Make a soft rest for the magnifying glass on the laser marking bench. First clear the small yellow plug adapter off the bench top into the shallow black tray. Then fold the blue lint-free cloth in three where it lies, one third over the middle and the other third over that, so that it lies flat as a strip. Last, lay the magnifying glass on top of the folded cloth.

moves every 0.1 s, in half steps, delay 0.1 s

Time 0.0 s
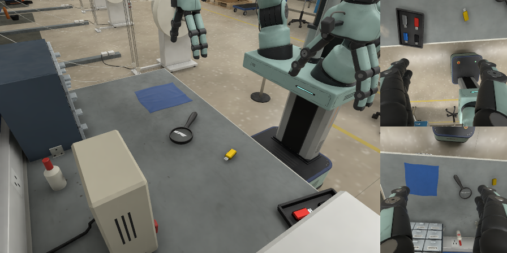C538 R497567452500600500551500414152t500408677i515590678m485590678e551485522 L583565374500600500448500586152t500592677i515409678m485409678e657473417

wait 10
L499502501t500496500i500504500m500504500
L496506501499500501500t500493500i500508500m500508500
L490510504497500503500t500490500i500510500m500510500
L488514505496500504500t500489500i500510500m500510500
L485520508494500505500t500491500i500510500m500510500
L481526509491500508500t500492500i500511500m500511500
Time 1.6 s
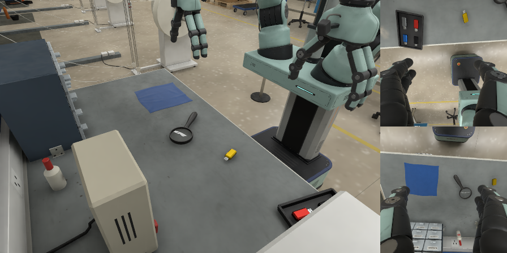C538 R497567452500600500551500414152t500408677i515590678m485590678e551485522 L581567375498600498448501586136t500580677i515422678m485422678e657473417

L477530510490500509500t500494500i500511500m500511500
L474532510490500509500t500494500i500511500m500511500
L474532510490500509500t500494500i500511500m500511500
L474532510490500509500t500493500i500511500m500511500
L475532511490500509500t500492500i500511500m500511500
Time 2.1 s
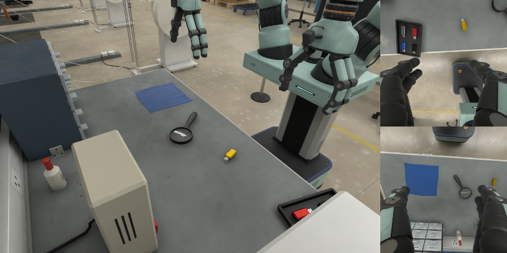C538 R497567452500600500551500414152t500408677i515590678m485590678e551485522 L574576377491599489448505585109t500570677i515438678m485438678e656473417

L475532511490500509500t500492500i500511500m500511500
L474534510490500509500t500491499i500512498m500512498
L474534510490500509500t500491499i500512493m500512493
L474534510490500509500t500491499i500512488m500512488
L474532510490500509500t500491500i500511485m500511485
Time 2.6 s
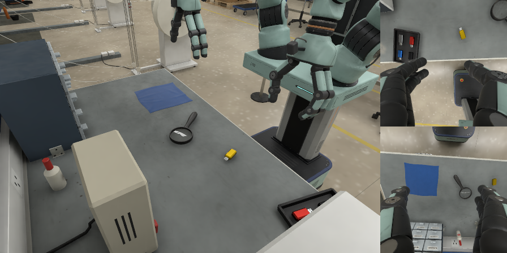C538 R497567452500600500551500414152t500408677i515590678m485590678e551485522 L568584379484597480447509585082t500558676i515454676m485454676e652473417

L475534509490500509500t500490498i500510488m500510488
L474534510490500509500t500489493i500510493m500510493
L474532510490500509500t500489487i500503497m500503497
L475532511488500508500t500489484i500503499m500503499
L474532510488500508500t500490489i500502500m500502500
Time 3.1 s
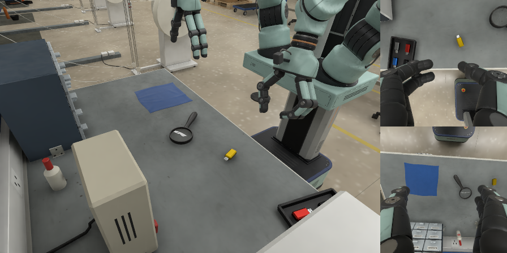C538 R497567452500600500551500414152t500408677i515590678m485590678e551485522 L560593382477593472446512584050t500542670i515470660m485470660e645474417

L475534511490500509500t500491494
L474534510490500509500t500499504i500504499m500504499
L475534511490500509500t500505503i500501500m500501500
L474534510490500509500t500503499
L477532510490500509500t500498497
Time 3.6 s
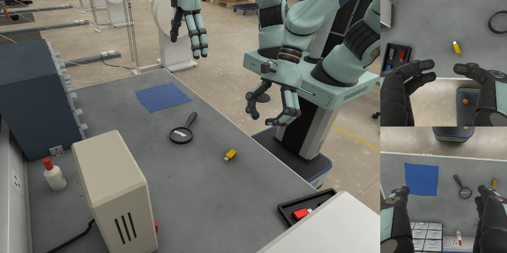C538 R497567452500600500551500414152t500408677i515590678m485590678e551485522 L553602384470588463445516582039t500534662i515473660m485473660e635476418

L484528509493502504500e474518480
L493520507496502501500t500497499e495524453
L497512503t500497499e510526442
L496504501498500504500t500497500e517526444
L492498500497500506500e518526449
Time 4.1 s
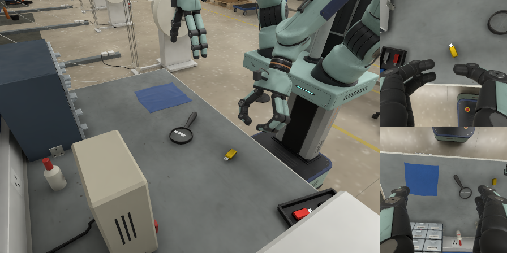C538 R497567452500600500551500414152t500408677i515590678m485590678e551484522 L549608386467585458446519582037t500532659i515472660m485472660e629481411

L493500498t500499500e512524460
L494506500497500503500e502520469
L494508503e498518474
L493506504497500503500e497518476
L489512502497500503500e495532464
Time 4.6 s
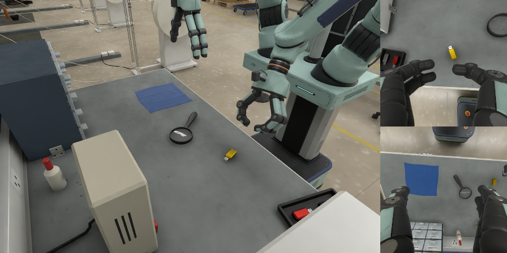C538 R497567452500600500551500414152t500408677i515590678m485590678e551484522 L548609386465583456445520581035t500530659i515472660m485472660e632487401

L481522503494500505500e487554444
L477528502493500507500e482562441
L475526499494500508500e477556454
L473522497e478548466
L473520494497500503500e480546469
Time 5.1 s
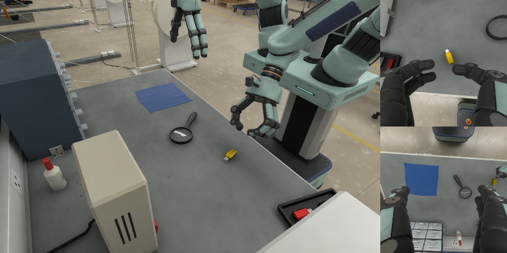C538 R497567452500600500551500414152t500408677i515590678m485590678e551485522 L543614386462579452444521580035t500530658i515472660m485472660e628499389

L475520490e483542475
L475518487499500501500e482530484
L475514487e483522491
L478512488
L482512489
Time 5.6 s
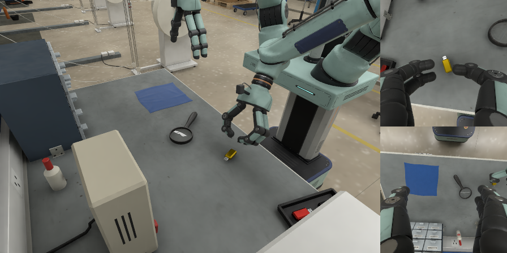C538 R497567452500600500551500414152t500408677i515590678m485590678e551484522 L536619383461578451443521580035t500530658i515472660m485472660e623508384

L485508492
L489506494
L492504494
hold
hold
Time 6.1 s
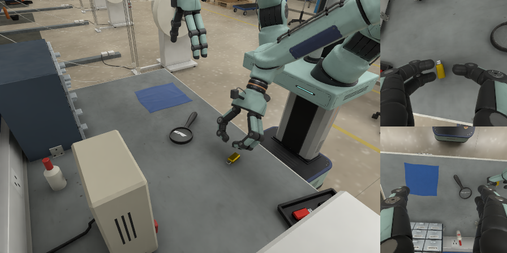C538 R497567452500600500551500414152t500408677i515590678m485590678e551484522 L532621381461578451444521580035t500530658i515472660m485472660e621511383

hold
L500500497500502500500
L502500493500504500500
L505500488500508500500
L508500482500514500500
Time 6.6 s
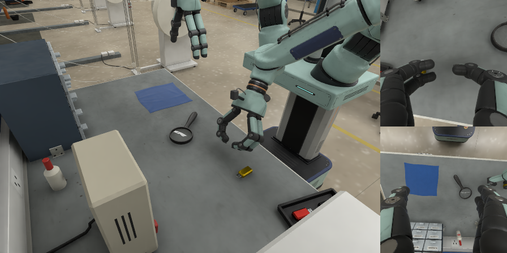C538 R497567452500600500551500414152t500408677i515590678m485590678e551485522 L532621380460578452445521580035t500530658i515472660m485472660e622511383

L511502476500518500500
L513502472500520500500e549506474
L513502469499522501500e557516467
L512502468500522503500e554512473
L510502472501518501500e542504484
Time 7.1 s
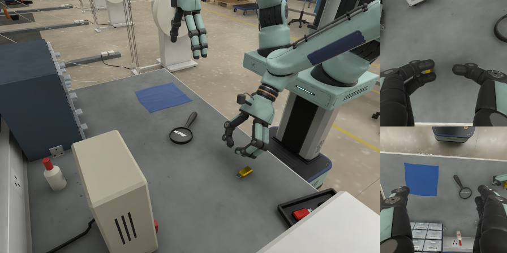C538 R497567452500600500551500414152t500408677i515590678m485590678e551485522 L535622373452578459460522589035t500530658i515472660m485472660e635513376

L505500479500514500500
L504502486500510500500
L502502490500506500500
hold
hold
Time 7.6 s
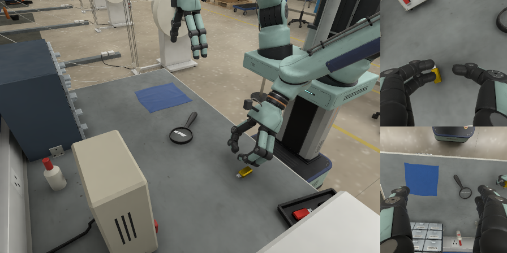C538 R497567452500600500551500414152t500408677i515590678m485590678e551485522 L536622369448578464469522593035t500530658i515472660m485472660e639513375

hold
L502502496
L503504489500502500500
L507506483
L508506479
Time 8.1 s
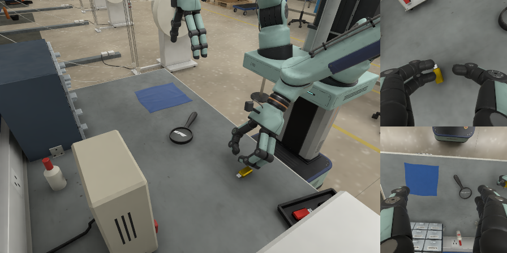C538 R497567452500600500551500414152t500408677i515590678m485590678e551485522 L537623367448578465470522593035t500530658i515472660m485472660e640513375

L508506479
L510506478
L508506482501502501500
L506504486
L503502492500500500500
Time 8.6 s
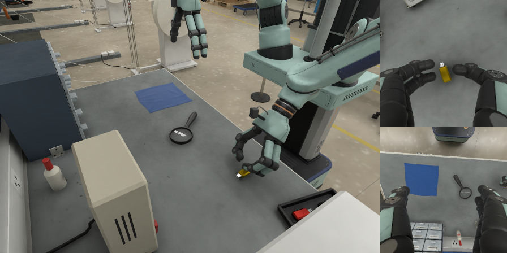C538 R497567452500600500551500414152t500408677i515590678m485590678e551485522 L539624362447578466470521593035t500530658i515472660m485472660e643514373

hold
hold
hold
hold
L499502501
L500508503
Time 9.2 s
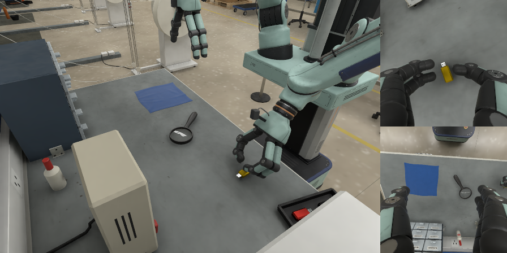C538 R497567452500600500551500414152t500408677i515590678m485590678e551485522 L539624362447578465470521593035t500530658i515472660m485472660e644514373

L500512503
L500512500
L500510500e500514492
L500510500e503518489
L500512500e503520489
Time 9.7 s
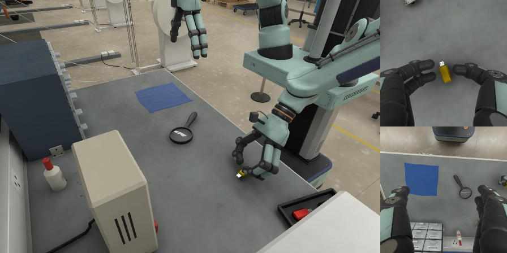C538 R497567452500600500551500414152t500408677i515590678m485590678e551485522 L539627362447578465470521593035t500530658i515472660m485472660e643517372

L500512500e500520492
L500512500e503516492
L500512500e502514493
L500512500e497514494
L500510500
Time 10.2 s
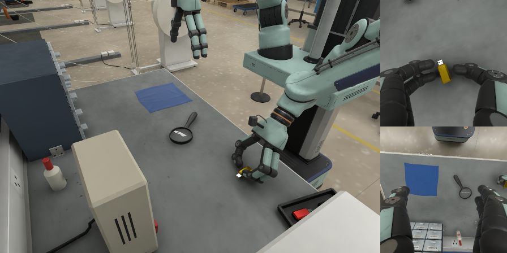C538 R497567452500600500551500414152t500408677i515590678m485590678e551485522 L539630362447578465470521593034t500529658i515472660m485472660e644522369

L500500500
Lt500501501
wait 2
L500500500
Lt500501501
Lt500497500i500503500m500503500
Lt500495500i500505500m500505500
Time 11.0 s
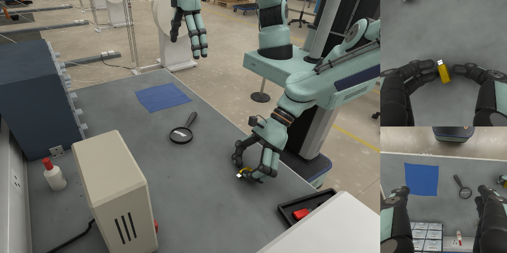C538 R497567452500600500551500414152t500408677i515590678m485590678e551485522 L539630362447578465470521593034t500529659i515473660m485473660e644522369

hold
Lt500496500i500505500m500505500
Lt500497500i500505500m500505500
Li500505500m500505500
Lt500497500i500505500m500505500
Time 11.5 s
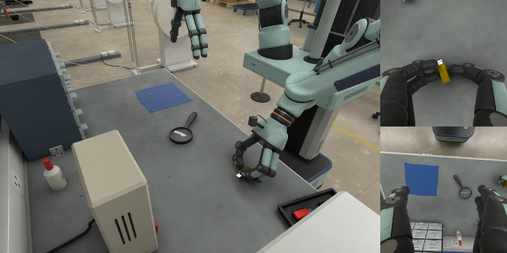C538 R497567452500600500551500414152t500408677i515590678m485590678e551485522 L539630362447578465470521593022t500524659i515479660m485479660e644522369

Lt500497500i500505500m500505500
Lt500496500i500505500m500505500
Lt500501500i500505500m500501500
Li500505500
Li500505500m500500499
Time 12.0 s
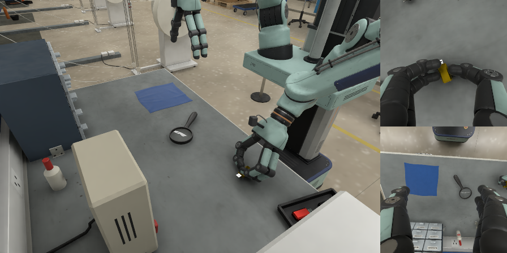C538 R497567452500600500551500414152t500408677i515590678m485590678e551485522 L539630362447578465470522593015t500522659i515487660m485482661e644522369

L499502499i500505500
Lt500498500i500502500
L500502500t500496498i500500499m500503499
Lt500494498i500501499m500504499
L499502501t500493497i500503498m500506498
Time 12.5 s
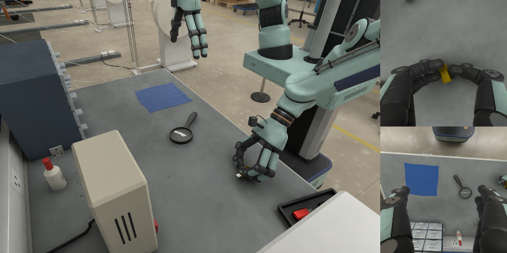C538 R497567452500600500551500414152t500408677i515590678m485590678e551485522 L539630362447578465470522593012t500520658i515491659m485482660e644522369

Lm500507498
L499502499t500494497i500503498m500508497
hold
Lt500493497i500502499m500509497
hold
hold
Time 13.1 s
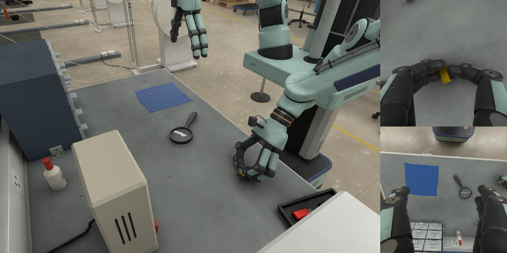C538 R497567452500600500551500414152t500408677i515590678m485590678e551485522 L539630362447578465470522593009t500519658i515495657m485481660e644522369

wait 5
L499498499
L500492497
L502482496
L506472495t500497499i500498502m500508497
L515466487500502500500t500498499m500507497
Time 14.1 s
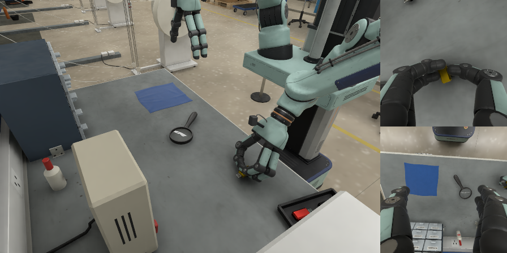C538 R497567452500600500551500414152t500408677i515590678m485590678e551485522 L539628361447578465470521593008t500519659i515495657m485481661e645519370

L524464476501504499500
L537468464501508499500
L548472451501510499500i500499500
L563482438501514499500t500496498
L567488434501514499500e548462524
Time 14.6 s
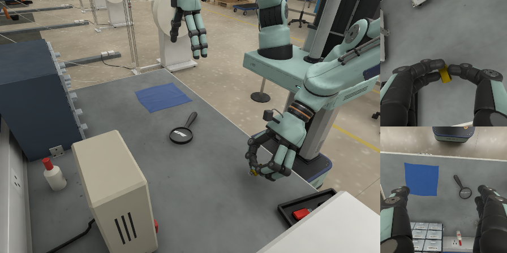C538 R497567452500600500551500414152t500408677i515590678m485590678e551485522 L547620354446578468475521594010t500520659i515494659m485482661e654511374

L551492449500512500500
L527494470500508500500
L516498482t500497499
L515500484501502499500
L518500484500504497500
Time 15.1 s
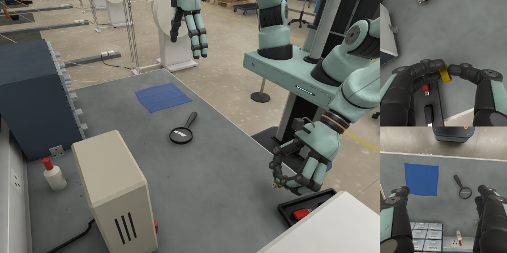C538 R497567452500600500551500414152t500408677i515590678m485590678e551485522 L558618343444579474484521596010t500520659i515493659m485482661e662505378

L516498485
L515498487500504500500
L516498485500504500500
L515496484500504500500
L514498482e508498500
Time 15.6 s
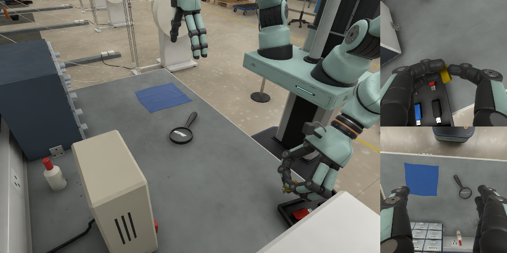C538 R497567452500600500551500414152t500408677i515590678m485590678e551485522 L563618339444579476487521597010t500520659i515493659m485482661e660501381

L518500481500504500500e536520483
L522500480501504499500e552532477
L522498480501506499500e552532480
L518498481500506500500e545528484
L519500483500506500500
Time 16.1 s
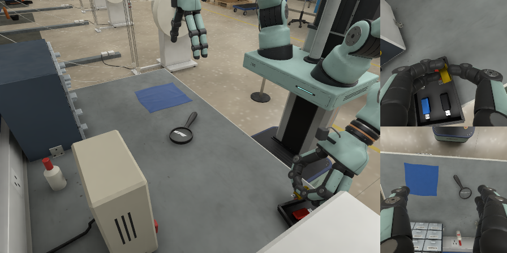C538 R497567452500600500552500414152t500408677i515590678m485590678e551485522 L568618334444580478491520598010t500520659i515493659m485482661e671507377

L519498480500504500500
L524502476500506500500
L531508469500508500500
L536516465500508500500
L527518473500506500500
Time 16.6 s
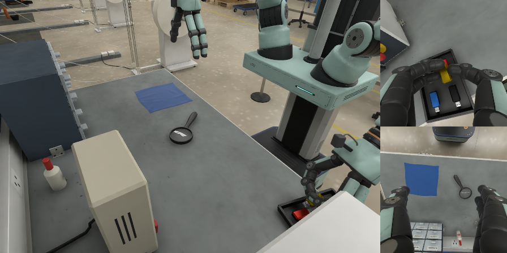C538 R497567452500600500551500414152t500408677i515590678m485590678e551485522 L574618328443580481496520598010t500520659i515493659m485482661e680514374

L513518485
L504514496
L501510499
hold
hold
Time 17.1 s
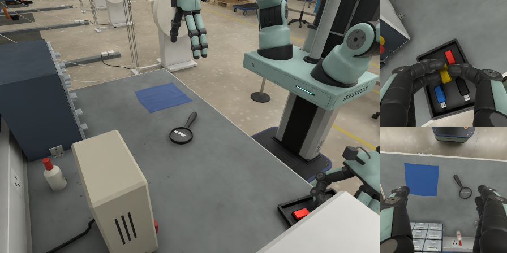C538 R497567452500600500551500414152t500408677i515590678m485590678e551485522 L578622324442580483499520598010t500520659i515493659m485482661e685521372

L500500500
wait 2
L501502499500496500500
L503506497500490500500
L503508497500488500500
L503510497500488500500
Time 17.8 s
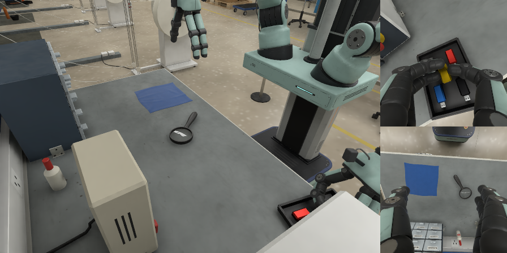C538 R497567452500600500551500414152t500408677i515590678m485590678e551485522 L578623324443580480494520598010t500520659i515493659m485482661e682518372

L503510497500488500500
L504510499499492499500
L503510500499496499500
L503510500
L501512499
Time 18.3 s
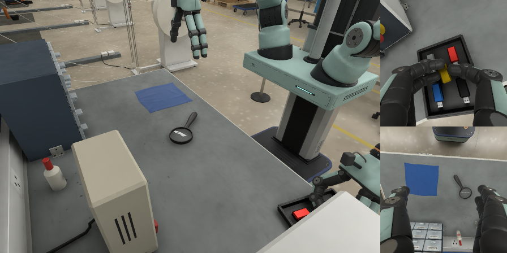C538 R497567452500600500551500414152t500408677i515590678m485590678e551485522 L579626323445580476487521597010t500520659i515493659m485482661e676513374

L500512500
L499512501
L499510501
L500512500
L501512499
